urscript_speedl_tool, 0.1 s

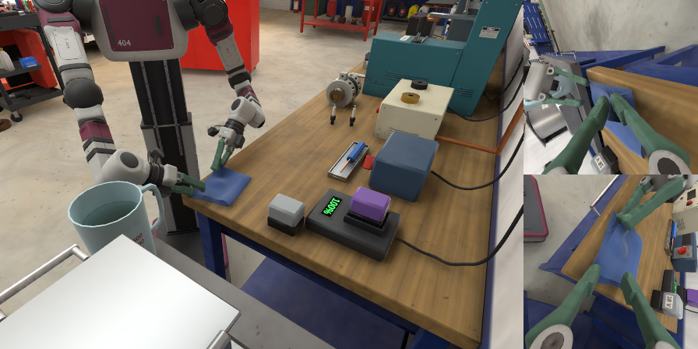R -187 541 669, 64 64 42, 77 -59 -25, 34. L -137 546 777, -36 62 -70, 21 78 59, 2. Camera 1453, 0 59 81, 100 0 0

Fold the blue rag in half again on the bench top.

speedl(in_tool([0.000, 0.000, 0.000, 0.00, 0.00, 0.00]), a=5) # right
rq_move(168) # right
speedl(in_tool([-0.004, -0.002, 0.003, 0.00, 0.00, 0.00]), a=5) # left
rq_move(255) # left
